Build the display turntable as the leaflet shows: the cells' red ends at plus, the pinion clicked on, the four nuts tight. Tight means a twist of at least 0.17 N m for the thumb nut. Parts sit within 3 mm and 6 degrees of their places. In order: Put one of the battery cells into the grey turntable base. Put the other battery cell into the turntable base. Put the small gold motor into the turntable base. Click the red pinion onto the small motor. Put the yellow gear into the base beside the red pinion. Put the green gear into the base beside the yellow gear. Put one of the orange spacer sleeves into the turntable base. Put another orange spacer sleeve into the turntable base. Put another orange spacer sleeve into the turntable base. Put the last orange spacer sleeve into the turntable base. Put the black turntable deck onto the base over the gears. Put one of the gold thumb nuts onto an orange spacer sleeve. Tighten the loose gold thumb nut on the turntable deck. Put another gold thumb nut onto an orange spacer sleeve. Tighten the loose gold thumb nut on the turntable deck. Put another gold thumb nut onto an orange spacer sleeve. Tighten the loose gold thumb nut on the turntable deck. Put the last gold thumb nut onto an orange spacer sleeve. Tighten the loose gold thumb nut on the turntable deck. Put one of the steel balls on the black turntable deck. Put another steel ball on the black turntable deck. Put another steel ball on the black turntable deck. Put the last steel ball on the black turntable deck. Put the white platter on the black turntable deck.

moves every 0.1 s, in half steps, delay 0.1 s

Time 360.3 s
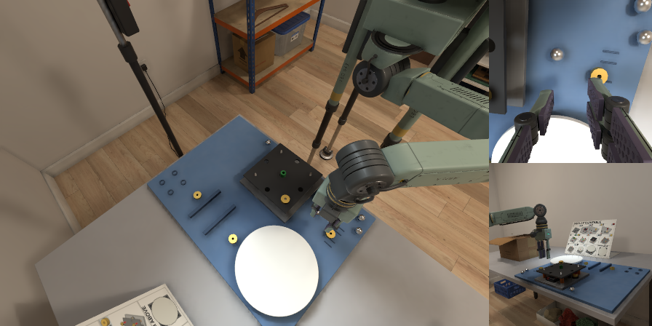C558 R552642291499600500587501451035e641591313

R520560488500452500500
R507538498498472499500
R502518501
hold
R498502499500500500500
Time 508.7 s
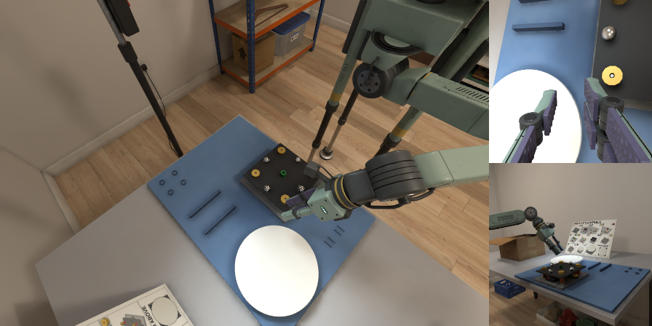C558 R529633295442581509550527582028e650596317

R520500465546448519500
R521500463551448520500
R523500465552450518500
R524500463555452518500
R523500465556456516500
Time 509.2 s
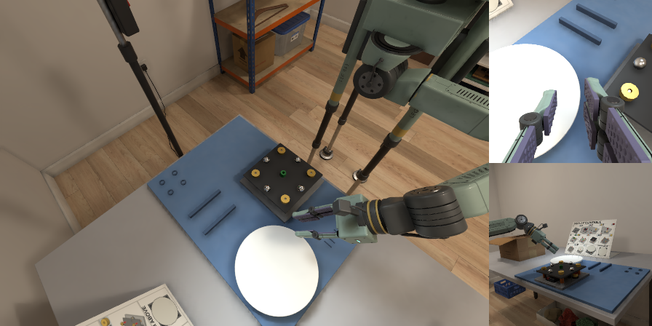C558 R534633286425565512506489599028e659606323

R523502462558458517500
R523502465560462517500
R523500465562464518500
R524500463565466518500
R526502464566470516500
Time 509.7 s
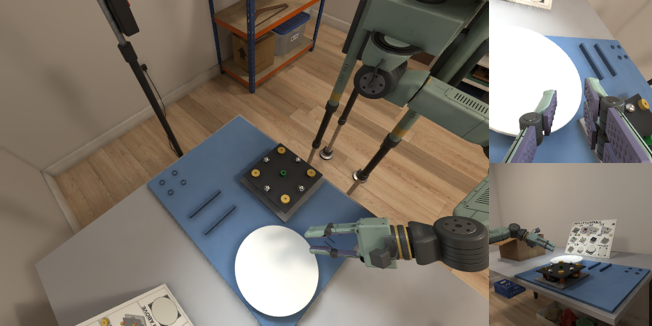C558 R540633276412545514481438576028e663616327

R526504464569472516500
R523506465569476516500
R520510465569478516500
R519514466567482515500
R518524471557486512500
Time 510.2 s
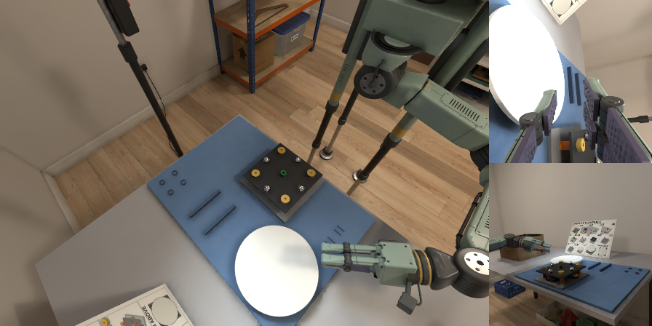C558 R546635267404522515481404521028e662626328

R516536477539492508500
R514542483520496503500
R509544489
R505532494500500500500
hold
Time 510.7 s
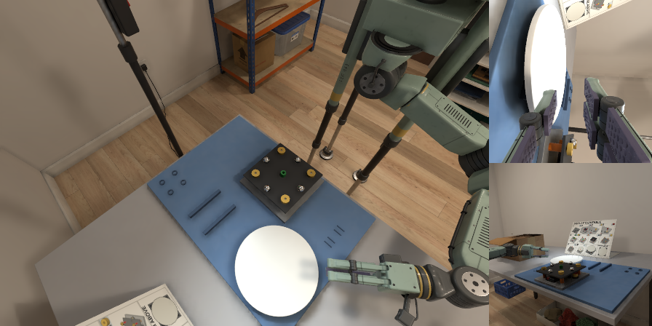C558 R549644263402516515485401502028e661632328

hold
R500500500500500500500
R500500500
hold
hold
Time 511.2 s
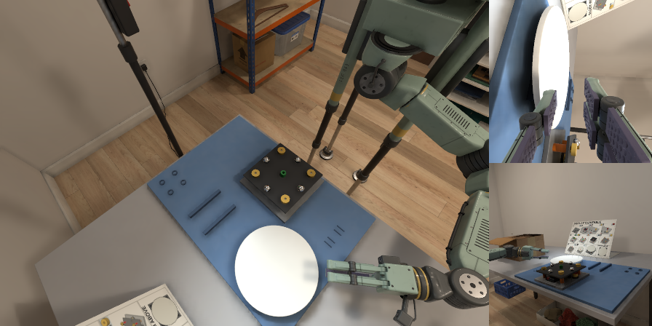C558 R550645263402515515485401502028e660633329

Re504480498
Re506458492
Re506444489
R500500500e505444491
Re500440487
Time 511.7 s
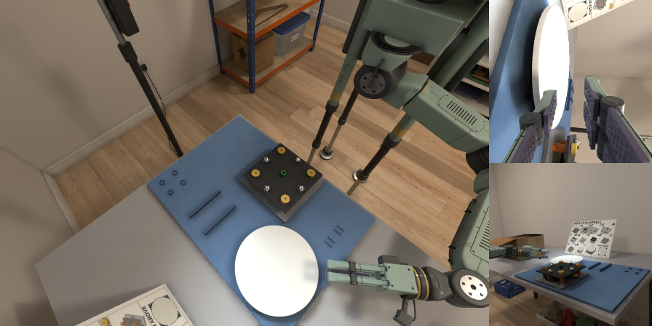C558 R550645263402515515485401502028e662623327

Re499458492
hold
hold
hold
R501514496500500500494
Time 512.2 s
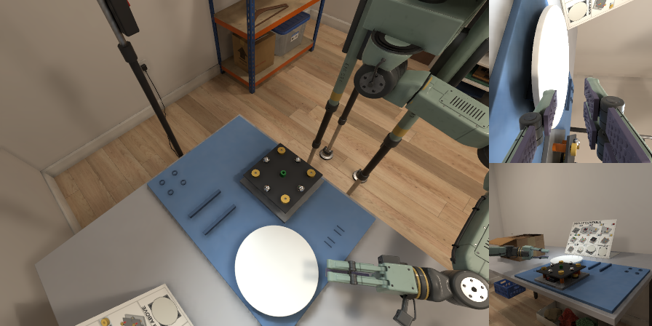C558 R549645263402515515485401502028e661618326

R502526494
R501538496
R498540499
R488532503
R476518504
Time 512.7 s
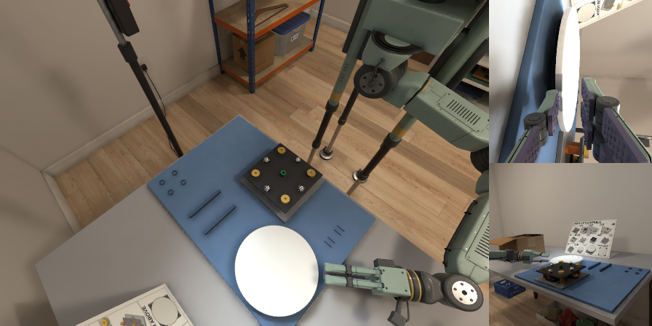C558 R549653262402515515485401502022e660623325

R471508505
R472504503
R475502503
R479502504e492494491
R486502504
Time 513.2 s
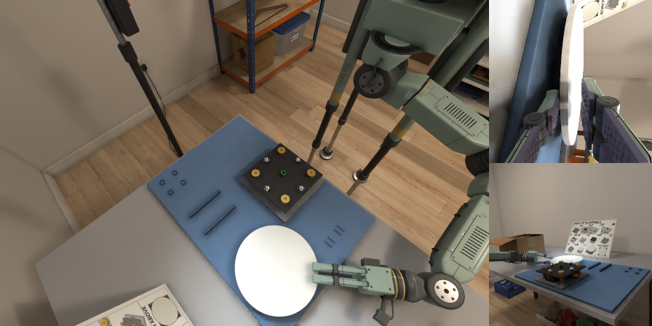C558 R542654263402515515485401502022e657624323

hold
hold
hold
R500500500500500500478
hold
hold
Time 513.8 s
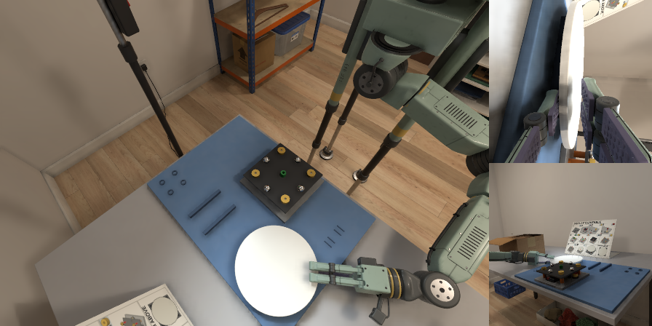C558 R541655264402515515485401502017e657623322

hold
hold
hold
R500496497500500503500
R500486497501500508500
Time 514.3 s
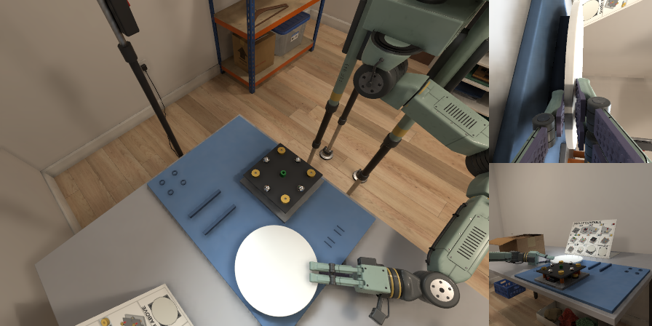C558 R541654264402514515486401503009e657624323

R501468498503500515500
R502448501506500525500
R501434506505500527500
R500430516502502517500
R503446535501508506500
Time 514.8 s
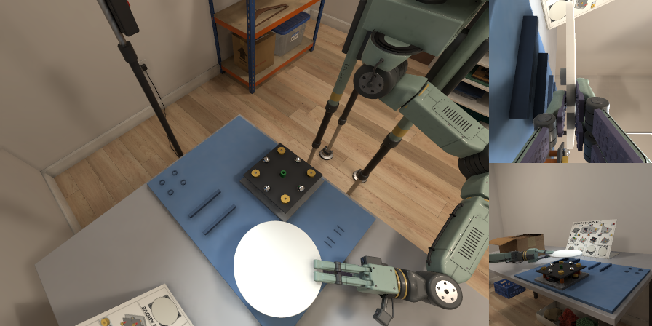C558 R541642265401498516502400500008e658629325

R507470562500514503500
R510494584502518504500
R511498596502520504500
R511496598500522503500e526494525
R513498597500522503500
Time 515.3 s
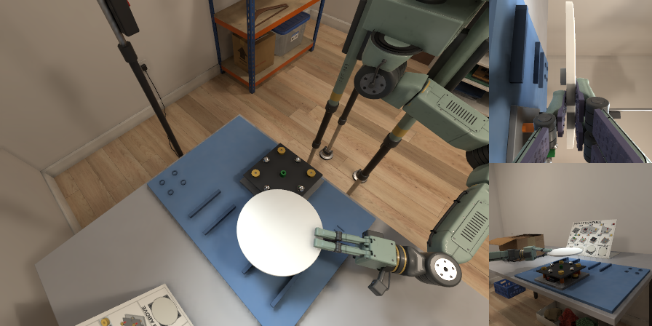C558 R544638285405498530502400499008e665626331

R513500600500522503500
R514502598500522503500
R512502594500522503500
R514502592500520503500
R512504578500516503500
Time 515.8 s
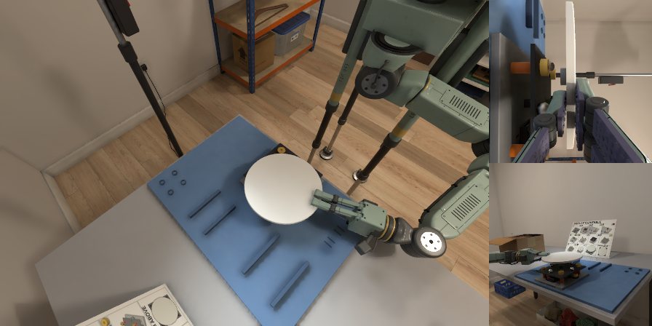C558 R547639310412498547502400499008e670625337

R509506556502512501500
R506510535503510502500
R502512514e498504499
R500512503
R500506497
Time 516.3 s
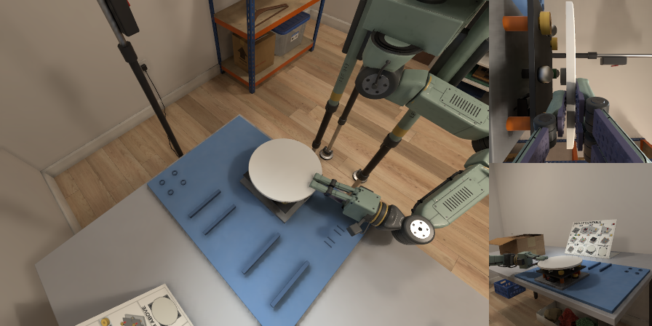C558 R548642318415497553502400499008e671626339

hold
hold
hold
R500496497
R499496494502500504500
R499496494
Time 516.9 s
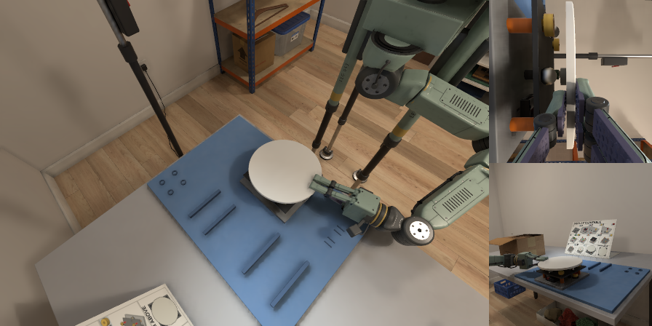C558 R548642317415497553503400499008e671626338

hold
hold
hold
R500504500
R500510500
R499510502
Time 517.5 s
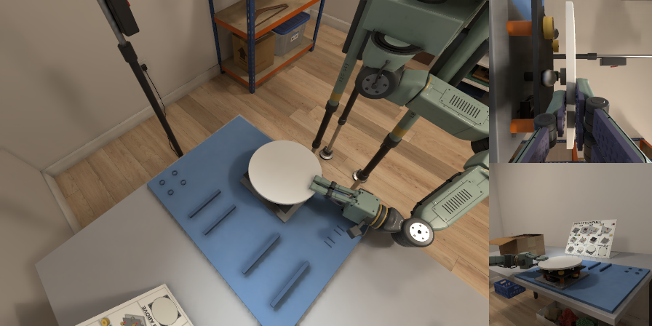C558 R548643317415496553503400498008e671627338

R498506503
R496502505
hold
R498498503
hold
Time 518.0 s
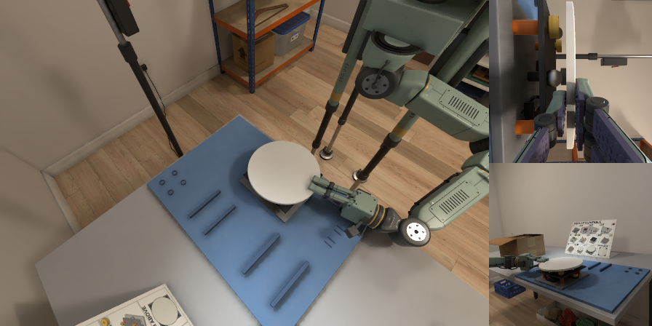C558 R548643317415497553503400498008e670627338

hold
R499500502
R499504502
R500506500
R500504500
hold
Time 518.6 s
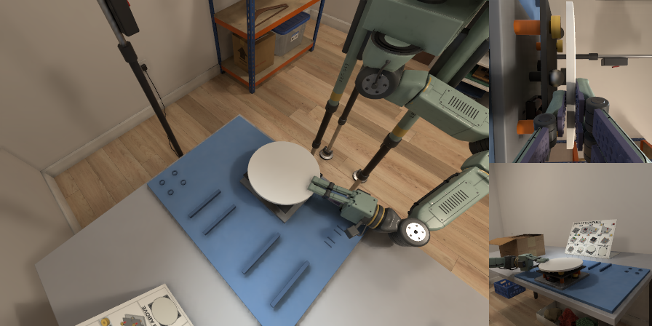C558 R548644317415496553503400498008e670628338

hold
R499500502500500500515
R500500500500500500506
hold
hold
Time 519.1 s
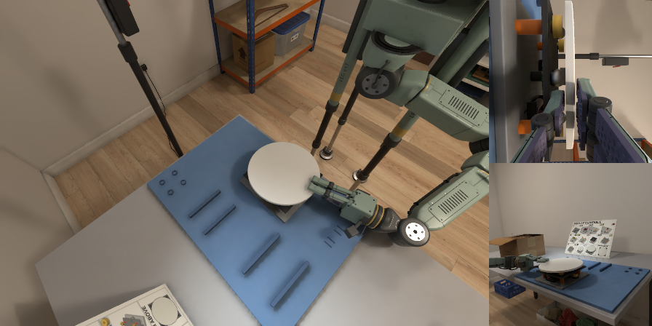C558 R548644317415497553503400499014e670628338

R501502498
R513502493
R525502484
R533500478
R530502478
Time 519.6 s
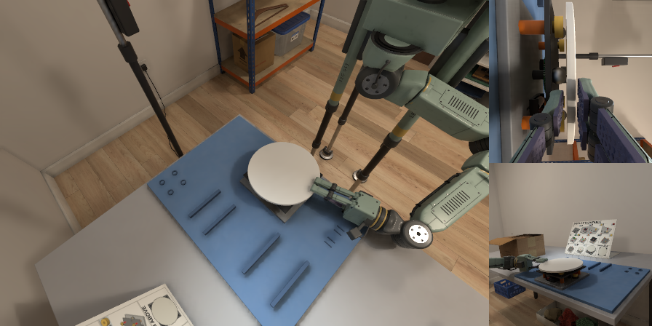C558 R551645315415496552503400498014e671628339

R520502485
hold
hold
R511490493500500500536
R520478488
